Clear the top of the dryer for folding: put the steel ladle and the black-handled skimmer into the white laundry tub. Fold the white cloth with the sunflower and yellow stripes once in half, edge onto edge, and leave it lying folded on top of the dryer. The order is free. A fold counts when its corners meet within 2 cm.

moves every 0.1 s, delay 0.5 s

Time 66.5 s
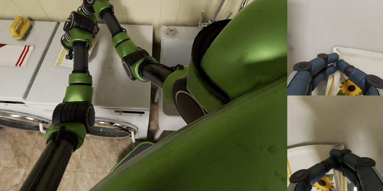C564 R430648416490599503597510477000t500499642i512499645m488500645e496619340 L423648370494600501401494513000t500510644i512498646m488497646e448612282

hold
R488495500501500503500 L488496500500500502500
R477492502501500507500 L477493502500500505500
R467492503502500510500 L466492503501500507500
R465495503502500511500 L464495503501500508500
R464498504503500511500 L463499503501500508500
R465500504503500511500 L464502503501500508500
R465504504503501511500 L464504503501500508500
R465505504503501511500 L465505504502500508500
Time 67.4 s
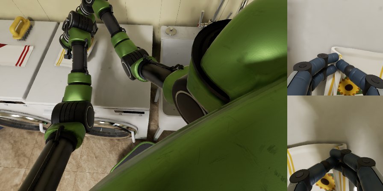C564 R426647417487599503596513477000t500499642i512499645m488500645e495618340 L420647370492600501401492513000t500510644i512498646m488497646e447611282

R465507504503500511500 L464507504502500508500
R468508503503500510500 L466508503502500507500
R478505502503500507500 L477506501501500505500
R489502500 L488502500
hold
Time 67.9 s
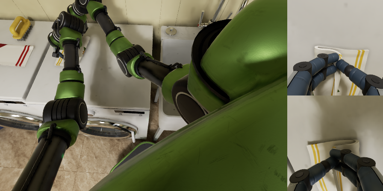C564 R411647419472596506593529478000t500499642i512499645m488500645e491614341 L404647372481598502403480513000t500510644i512498646m488497646e443609283

R500498498500500501500
hold
hold
hold
hold
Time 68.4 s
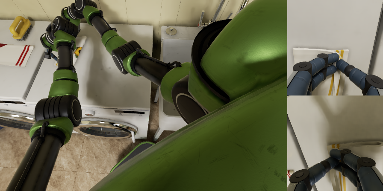C564 R399650421461591510589541479000t500499642i512499645m488500645e488610341 L392650374472596503405472512000t500510644i512498646m488497646e439606284

L501499497
hold
R501499498
hold
hold
R498503498501500501500 L496502498500500501500
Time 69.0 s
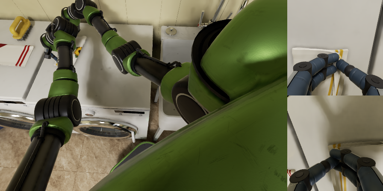C564 R399650421460591510589541479000t500499642i512499645m488500645e488610341 L392650374472596504405472512000t500510644i512498646m488497646e439606284

R496507498 L493506498
R494511498501500502500 L490509498500500502500
R494510498500500502500 L490510499
R496507499
R498502498 L497503498
R500500498501500501500m500482490
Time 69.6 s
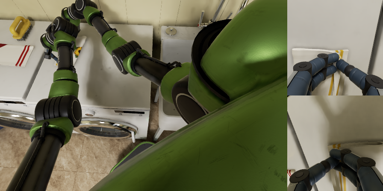C564 R398650421459591510588542479000t500499642i512499645m488500645e488610341 L391651374471596504405471512000t500510644i512498646m488497646e439607284

hold
hold
hold
Ri500484491m500483490 Lt500475486i500518490m500519489
R500498498t500510493i500492495m500491494 Lt500483491i500510494m500511493
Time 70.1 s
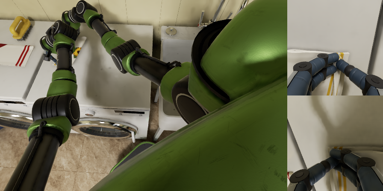C564 R396654421458590510588544479000t500499642i512499645m488500645e487609341 L388654374470595503405470512000t500510644i512498646m488497646e438605284

Rt500494500i500508500m500508499 Lt500498498i500494499m500496498
Rt500482503i500519502m500518501 Lt500510501i500484501m500485500
Rt500482503i500519502m500519501 Lt500513502i500482501m500484501
Rm500515502 Lt500514502i500483501m500484501
Rt500493501 Lt500506501i500492501m500493501
Ri500505501m500505501 L500499498t500501500i500497501m500497501
R500499498m500504501 L499498498i500499500m500499500
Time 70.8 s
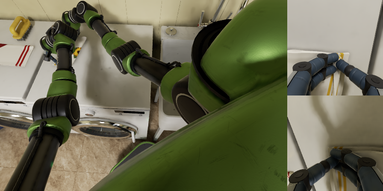C564 R396654421457590511587544479000t500497642i512501645m488501645e487610341 L388654374470595503405470512000t500509644i512497645m488495646e438606284

R496494499i500504500m500504501 L496494499t500495498i500503499m500502499
R493488499m500504501 L492488499t500493498i500504499m500504499
R491479499i500503500m500504501 L491479499t500495498
R493472499i500501500m500501500 L492472499
R499464500i500499500m500499500 L497464497t500505502i500498501m500497501
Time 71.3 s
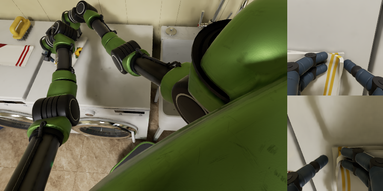C564 R396654421457590511587544479022t500479645i512518646m488518646e487610341 L388654374470595504405470512025t500522646i512479647m488480646e438606285

R506459501i500498500 L504460494m500497501
R516459504 L513459488
R525459506 L521460483
R531460508 L526460480
R531462508 L527463479
